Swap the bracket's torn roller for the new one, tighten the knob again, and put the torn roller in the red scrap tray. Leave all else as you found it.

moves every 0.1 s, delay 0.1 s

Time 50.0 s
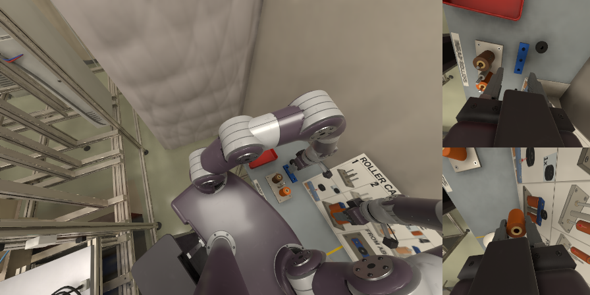C563 R622666258500600500593500536038e592548241 L590675311501600500593499537055e547562301

L457507482
L468522487
L482536493
L493538498
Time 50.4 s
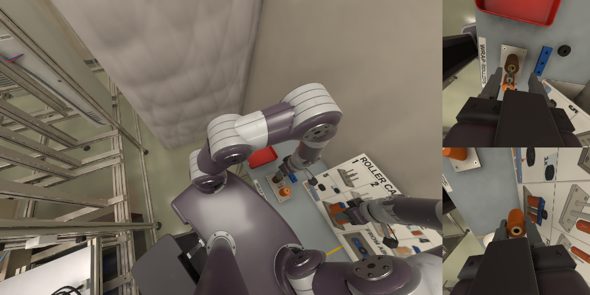C563 R622666258500600500593500536038e592548242 L574677304501600500593499537058e542557298

L498530500
L499518500500500500500
hold
hold
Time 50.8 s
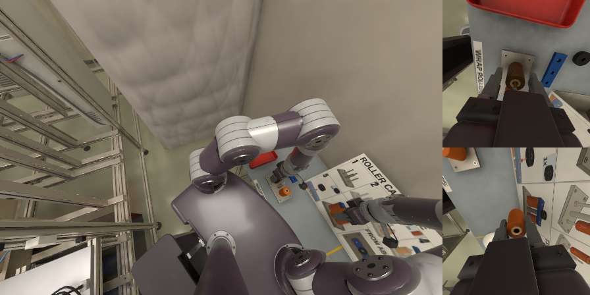C563 R622666258500600500593500536038e592548241 L572690303500600500593500537058e548567298

hold
L499500500500500500467
hold
hold
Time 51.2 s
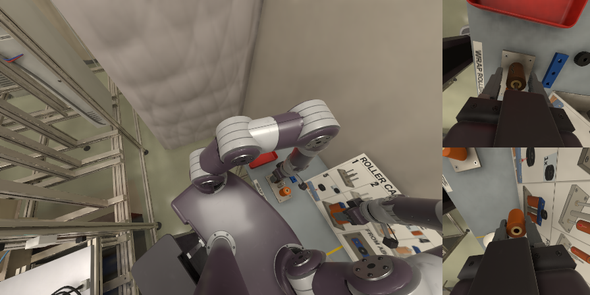C563 R622666258500600500593500536038e592548242 L572691303500600500593500537043e549567299

hold
hold
hold
L499486500
L499472500
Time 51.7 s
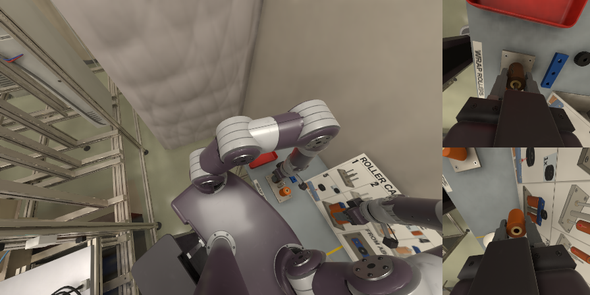C563 R622666258500600500593500536038e592548242 L572690303500600500593500537037e548567299

L498457499
L498449500500501500500
L497449502500505500500
L495455506499513501500
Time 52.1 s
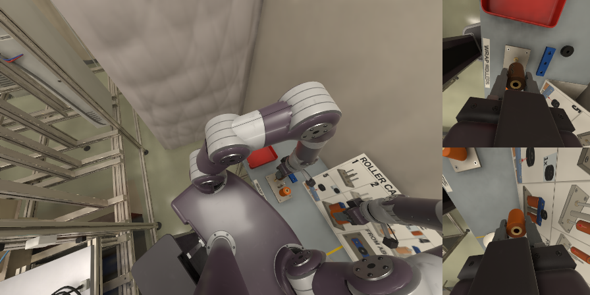C563 R622666258500600500593500536038e592548242 L572672303501600500594499535037e540555297

L492471515500529501500
R498499501 L489488523500544501500
R492497506 L488497527500551500500
R484494513 L488500528500552500500
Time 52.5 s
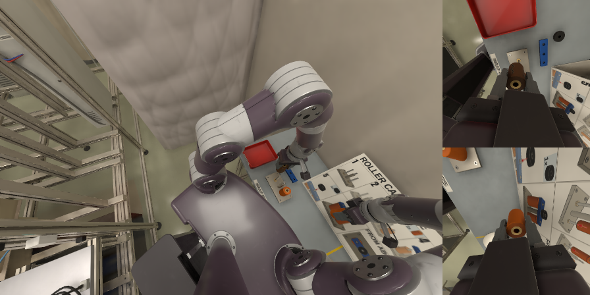C563 R622666258500600500593500536038e592548242 L569662311500600499599500487037e531547299

R475490521 L487501528501552500500
R468488527 L487501527501553499500
R463487531 L487501527501553499500
R460487533 L487502527501552500500
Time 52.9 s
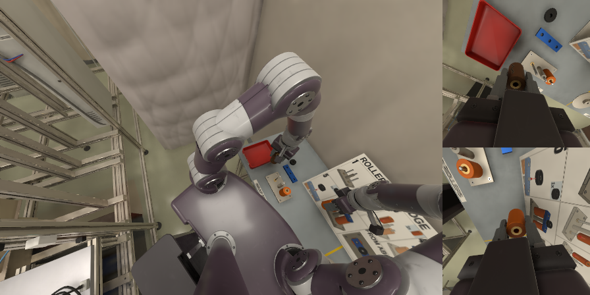C563 R611662268501600499593499536038e585545245 L564663322500600499562499421037e529547305

R460489534 L487502527501552500500
R460492534 L488502527501553500500
R459497534 L488503527501553500500
R459500535 L488506526501553500500
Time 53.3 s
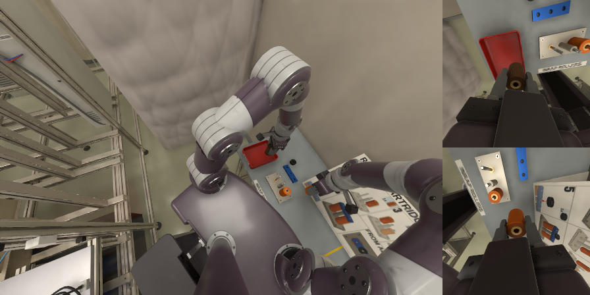C563 R595658282501600499593499536038e575543250 L559664333500600499489499401037e527548312

R460502534 L488516525501550500500
R461504533 L489525523501545499500
R466505529 L493528515501529499500
R472505523 L497526506501513500500
